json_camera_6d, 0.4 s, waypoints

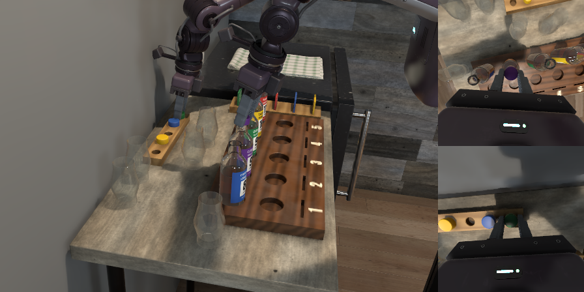R -107 -91 1215, -21 84 51, 19 -47 86, 29. L 51 -59 909, -26 78 57, 47 -41 78, 29. Base. Camera 1414, 4 -87 -49
{"right": {"position": [-0.107, -0.091, 1.215], "rotation": [-0.959, -0.276, 0.065, 0.194, -0.471, 0.860], "gripper": 0.029}, "left": {"position": [0.051, -0.059, 0.909], "rotation": [-0.842, -0.475, 0.258, 0.472, -0.413, 0.779], "gripper": 0.029}, "base": [0.000, 0.000, 0.000]}

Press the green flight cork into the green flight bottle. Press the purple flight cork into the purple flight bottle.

{"right": {"position": [-0.108, -0.090, 1.216], "rotation": [-0.957, -0.283, 0.061, 0.194, -0.474, 0.859], "gripper": 0.000}, "left": {"position": [0.049, -0.060, 0.906], "rotation": [-0.849, -0.465, 0.251, 0.459, -0.413, 0.786], "gripper": 0.000}, "base": [0.000, 0.000, 0.000]}
